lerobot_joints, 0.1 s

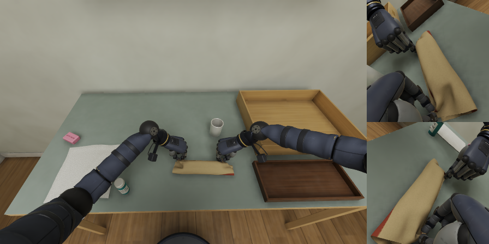R joints 64 48 -98 85 116 -44 -76, 475 -181 15, 0 2 -100, -2 100 2, 0, tips 16 40 122, 17 54 123, 7 45 63, -10 43 56, -22 42 51. L joints 29 16 -41 83 -119 73 125, 482 20 17, 0 -1 -100, -2 100 -1, 0, tips 15 -40 123, 17 -54 124, 7 -45 63, -10 -43 56, -22 -42 51. Torso joints 805. Base. Head 0 49. Camera 129 0 673, 66 0 -75, 0 -100 0
{"right_j1.pos": 63.7, "right_j2.pos": 48.2, "right_j3.pos": -97.5, "right_j4.pos": 85.2, "right_j5.pos": 115.8, "right_j6.pos": -43.5, "right_j7.pos": -75.8, "right_grip.pos": 0, "right_thumb_x.pos": 15.6, "right_thumb_y.pos": 39.7, "right_thumb_z.pos": 122.5, "right_index_x.pos": 17.0, "right_index_y.pos": 54.4, "right_index_z.pos": 123.4, "right_middle_x.pos": 6.7, "right_middle_y.pos": 45.1, "right_middle_z.pos": 62.6, "right_ring_x.pos": -9.8, "right_ring_y.pos": 42.9, "right_ring_z.pos": 55.9, "right_little_x.pos": -22.0, "right_little_y.pos": 41.8, "right_little_z.pos": 51.0, "left_j1.pos": 29.4, "left_j2.pos": 16.3, "left_j3.pos": -41.2, "left_j4.pos": 83.3, "left_j5.pos": -118.9, "left_j6.pos": 73.3, "left_j7.pos": 125.2, "left_grip.pos": 0, "left_thumb_x.pos": 15.5, "left_thumb_y.pos": -39.6, "left_thumb_z.pos": 123.1, "left_index_x.pos": 16.8, "left_index_y.pos": -54.4, "left_index_z.pos": 124.4, "left_middle_x.pos": 6.6, "left_middle_y.pos": -45.3, "left_middle_z.pos": 62.9, "left_ring_x.pos": -10.0, "left_ring_y.pos": -42.8, "left_ring_z.pos": 56.1, "left_little_x.pos": -22.3, "left_little_y.pos": -41.7, "left_little_z.pos": 51.3, "t1.pos": 804.6, "forward.pos": 0.0, "left.pos": 0.0, "turn_left.pos": 0.0, "pan.pos": 0.0, "tilt.pos": 48.7}

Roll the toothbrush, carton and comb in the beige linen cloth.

{"right_j1.pos": 64.9, "right_j2.pos": 49.3, "right_j3.pos": -97.3, "right_j4.pos": 87.1, "right_j5.pos": 115.3, "right_j6.pos": -44.2, "right_j7.pos": -74.3, "right_grip.pos": 0, "right_thumb_x.pos": 16.6, "right_thumb_y.pos": 50.5, "right_thumb_z.pos": 118.4, "right_index_x.pos": 18.5, "right_index_y.pos": 44.4, "right_index_z.pos": 119.3, "right_middle_x.pos": 6.7, "right_middle_y.pos": 45.0, "right_middle_z.pos": 62.5, "right_ring_x.pos": -9.9, "right_ring_y.pos": 43.1, "right_ring_z.pos": 55.8, "right_little_x.pos": -21.6, "right_little_y.pos": 41.8, "right_little_z.pos": 50.9, "left_j1.pos": 29.8, "left_j2.pos": 17.0, "left_j3.pos": -40.9, "left_j4.pos": 85.7, "left_j5.pos": -118.7, "left_j6.pos": 74.6, "left_j7.pos": 126.9, "left_grip.pos": 0, "left_thumb_x.pos": 16.5, "left_thumb_y.pos": -52.1, "left_thumb_z.pos": 118.7, "left_index_x.pos": 18.8, "left_index_y.pos": -42.0, "left_index_z.pos": 119.0, "left_middle_x.pos": 6.6, "left_middle_y.pos": -45.3, "left_middle_z.pos": 63.4, "left_ring_x.pos": -10.1, "left_ring_y.pos": -42.8, "left_ring_z.pos": 55.9, "left_little_x.pos": -22.0, "left_little_y.pos": -41.7, "left_little_z.pos": 51.2, "t1.pos": 804.8, "forward.pos": 0.0, "left.pos": 0.0, "turn_left.pos": 0.0, "pan.pos": 0.0, "tilt.pos": 48.7}
